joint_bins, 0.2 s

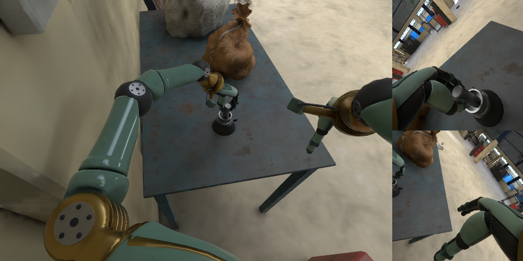R joints 160 -15 21 91 -18 -33 39, 455 -23 1055, 0 0 -100, 100 0 0, 81, tips 13 -10 103, 18 89 104, 3 89 105. L joints 94 36 63 51 -51 -40 -32, 555 227 873, 0 0 -100, -85 53 0, 15, tips 13 -25 104, 21 -55 105, 5 -50 105. Torso joints 664. Camera 119 46 1394, 47 33 -82, 58 -82 0

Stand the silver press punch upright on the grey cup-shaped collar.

128 128 128 128 128 128 128 255 128 128 128 128 128 128 128 128 128 127 129 127 130 128 131 128 0 129 128 128 128 129 127 128 128 129 128
